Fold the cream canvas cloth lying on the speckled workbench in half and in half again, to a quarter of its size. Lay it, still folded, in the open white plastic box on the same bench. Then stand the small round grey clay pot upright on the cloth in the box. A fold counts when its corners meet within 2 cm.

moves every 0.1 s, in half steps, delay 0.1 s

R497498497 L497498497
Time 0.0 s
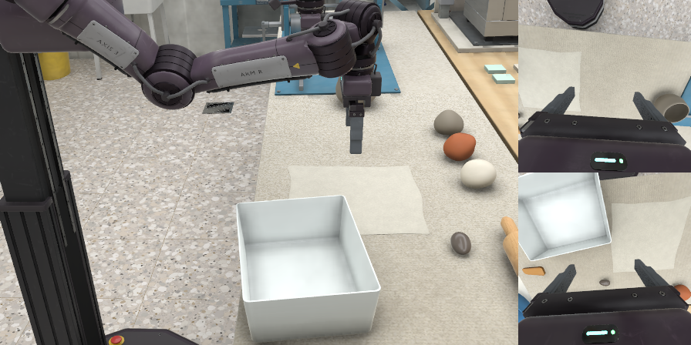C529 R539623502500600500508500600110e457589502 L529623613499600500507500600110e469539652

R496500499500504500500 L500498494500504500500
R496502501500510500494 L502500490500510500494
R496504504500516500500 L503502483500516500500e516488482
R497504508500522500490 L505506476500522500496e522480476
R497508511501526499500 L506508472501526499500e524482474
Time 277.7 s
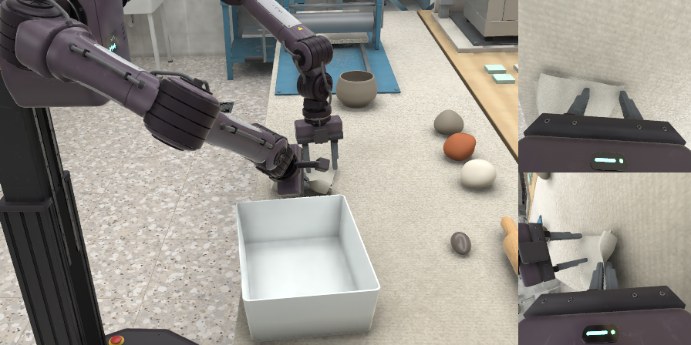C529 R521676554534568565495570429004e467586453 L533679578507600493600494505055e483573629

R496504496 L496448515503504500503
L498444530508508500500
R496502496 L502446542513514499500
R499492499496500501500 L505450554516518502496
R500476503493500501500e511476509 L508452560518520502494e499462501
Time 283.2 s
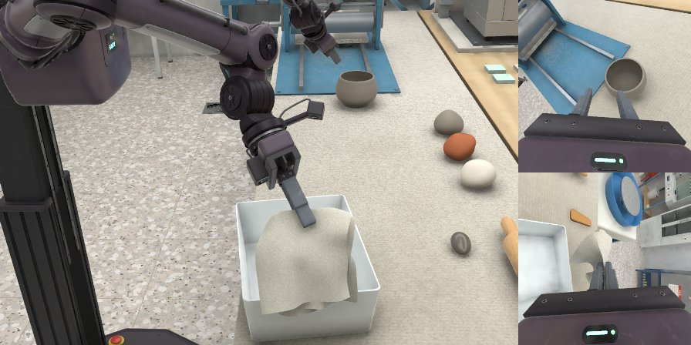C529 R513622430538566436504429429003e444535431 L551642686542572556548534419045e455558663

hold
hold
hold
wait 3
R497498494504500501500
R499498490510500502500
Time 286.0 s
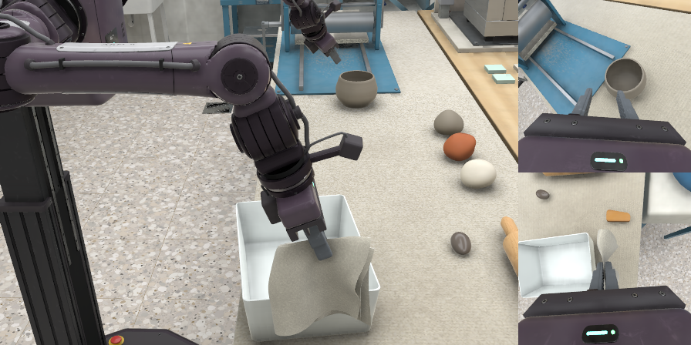C529 R517625417534593512505511401003e420553415 L552642686542572556548535419045e455558663

R497500500506500500500
hold
hold
hold
hold
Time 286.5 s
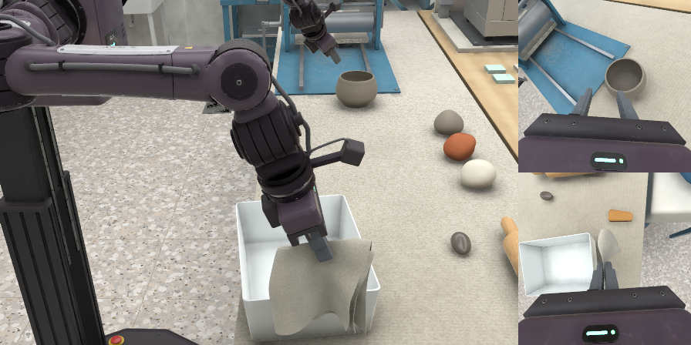C529 R518626417534593515506514401003e420554416 L551642686542572556548534419045e455558663

hold
R497498503
R496498504
hold
hold
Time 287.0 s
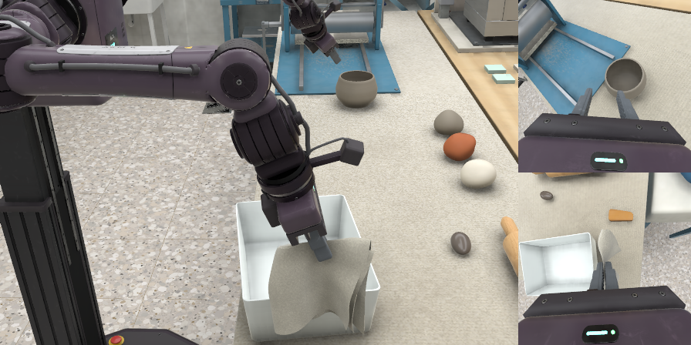C529 R517626417533593515506514401003e420554416 L551642686542572556548535419045e455558663

hold
hold
hold
hold
hold
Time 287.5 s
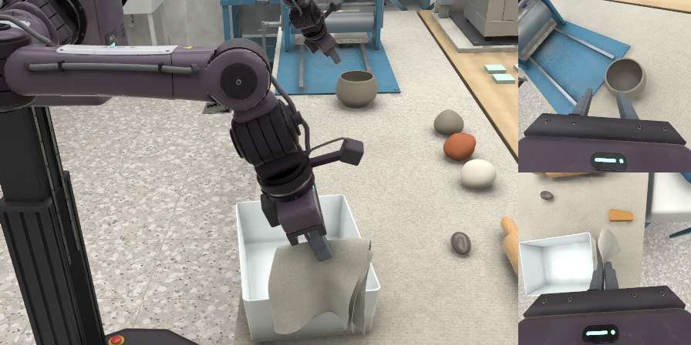C529 R517626417534593515505514401003e420554415 L551642686542572556548535419045e455558663

hold
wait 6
R499506501
R501516501
R504526501
R504534501
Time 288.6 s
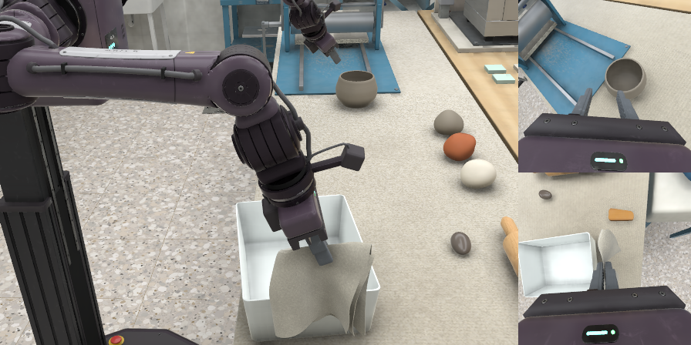C529 R518628417533593515505514401003e420554416 L551642686542572556548534419045e455558663

R501536504
R503534506
R503532509
R501534513499500501500
R500532523
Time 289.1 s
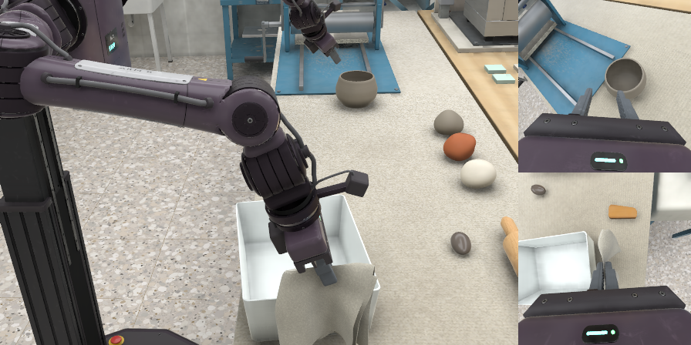C529 R519639419533593515505514401003e423555416 L551642686542572556548535419045e455558663

R500530531496500501500
R499524534493500501500
R498518533490500501500
R495514532486500500500
R491512534483498500500
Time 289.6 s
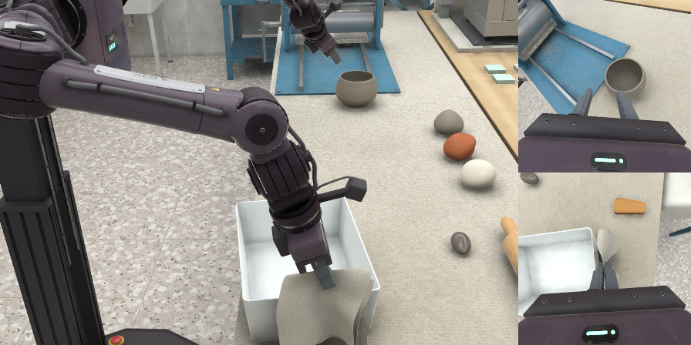C529 R520646427531595508505507400003e426556417 L552642686542572556548535419045e455558663

R488512534480498500500
R490512532477500500500e523508506
R490514532476502501500
R488518534477500500500
R490516535477500500500
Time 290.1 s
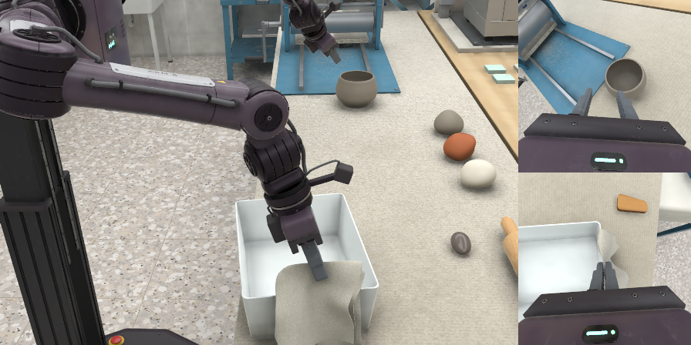C529 R518650436531594489505486401003e430557418 L551642686542572556548535419045e456558663

R490512532477500500500
R488514531477500500500
R487516529477502500500
R485514525479502501500
R486512520482502501500
